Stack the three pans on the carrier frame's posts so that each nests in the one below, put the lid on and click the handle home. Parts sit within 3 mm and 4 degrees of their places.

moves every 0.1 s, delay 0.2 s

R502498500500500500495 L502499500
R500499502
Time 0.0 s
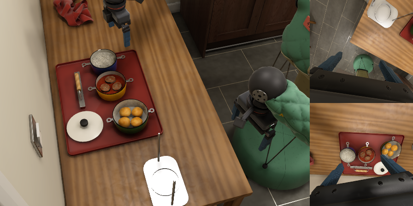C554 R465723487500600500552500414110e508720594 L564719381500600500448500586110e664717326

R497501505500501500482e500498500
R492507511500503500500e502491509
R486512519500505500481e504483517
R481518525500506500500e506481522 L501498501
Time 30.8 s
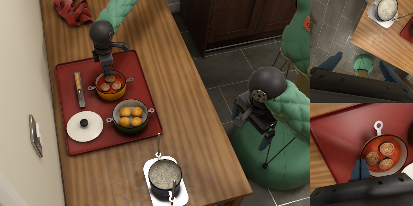C554 R449774488500600501527501404003e509716600 L564719381500600500448500586110e664717326

R502485500
R502488500
R502491500
hold
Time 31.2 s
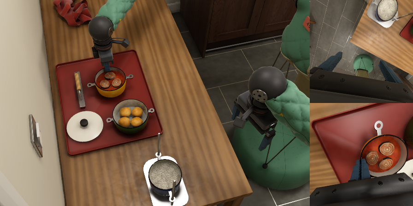C554 R449769488500600501527501404003e509714600 L564719382500600500448500586110e664717326

hold
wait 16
R501495499
R501493499
R501490499
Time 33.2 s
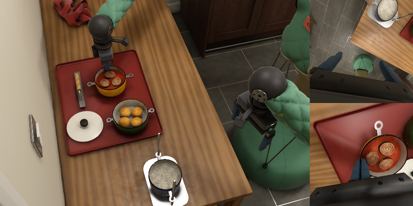C554 R449769488500600501527501404003e509714600 L564719382500600500448500586110e664717326

R501486500
R501482500
R501479499
R502476498
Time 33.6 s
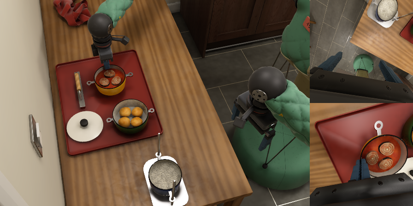C554 R449765488500600501527501404003e509713600 L564719382500600500448500586110e664717326

R503473497499500500500
R505469495499502500500
R507465492499504500500
R509462489499509500500e496485484
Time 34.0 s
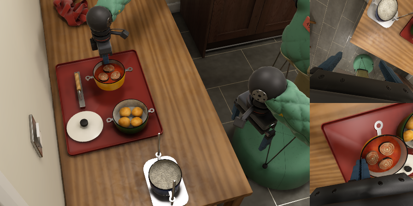C554 R449756487500600501527500404003e509709599 L564719382500600500448500586110e664717326

R511461486499513500500
R514462483499516500500
R517462479499517500500
R520465474499517500500
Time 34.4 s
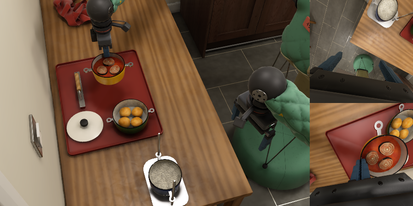C554 R452742483500600500513500401003e508702596 L564719381500600500448500586110e664717326

R521469471499517500500
R523474467499517500500
R525477465499517500500
R527480464499516500500
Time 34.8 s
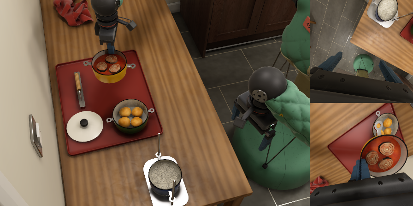C554 R459730473500600500490500400003e507698589 L564719381500600500448500586110e664717326

R527482464499517500500
R526484463499517500500e497489463
R525484462499517500500e498488461
R525485462499516501500e498492458
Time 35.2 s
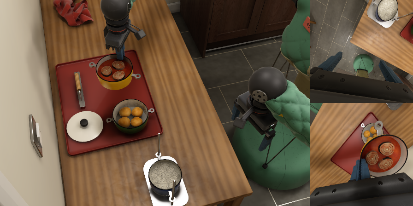C554 R470722456500600500463500407003e505692574 L564719381500600500448500586110e664717326

R526488462499516501500e499496459
R525491462499517500500e500496459
R524493464498517500500
R524493464498517501500
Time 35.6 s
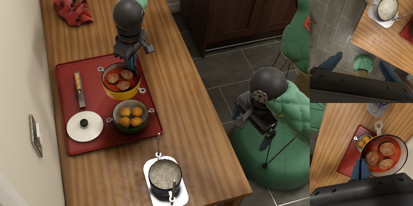C554 R480717440499600500442500419003e505688560 L564719381500600500448500586110e664717326

R525492463499517501500
R525491462499517501500
R523492463499516501500
R524493465499516500500
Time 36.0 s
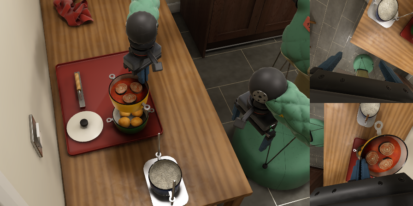C554 R490715424499600500423500436003e506685545 L564719381500600500448500586110e664717326

R525494465499517500500
R524498466499517501500
R524502466499516501500
R525505463499512501500e512499457
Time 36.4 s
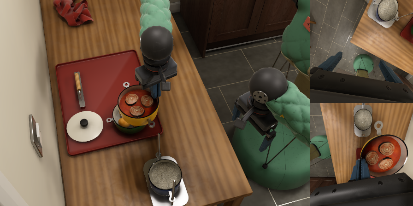C554 R500714408500600500410500457003e509683531 L564719381500600500448500586110e664717326

R524505463499508501500
R523506465
R522509468
R519512473
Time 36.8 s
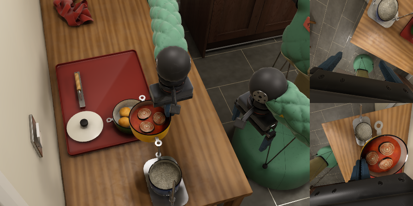C554 R510717392499600500404499472003e514682516 L564719381500600500448500586110e664717326

R516515478
R512517484
R509517489
R505516494
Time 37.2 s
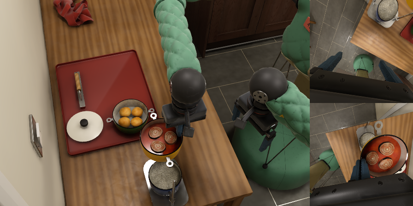C554 R517722382499600500404499472003e516684508 L564719381500600500448500586110e664717326

R503516496
R502513499
R502509500
R501505501
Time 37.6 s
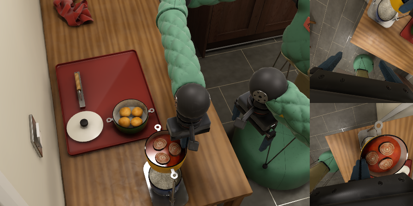C554 R519731377499600500404499472003e517689504 L564719381500600500448500586110e664717326

R501502502
R501500502500501501500
hold
hold
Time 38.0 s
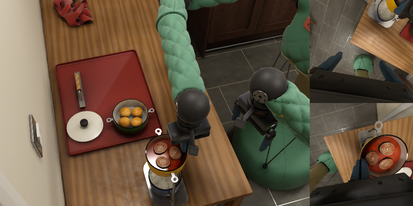C554 R520734377499600500404499472003e517691504 L564719381500600500448500586110e664717326

hold
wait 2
R500497503
R500497504
R500497503
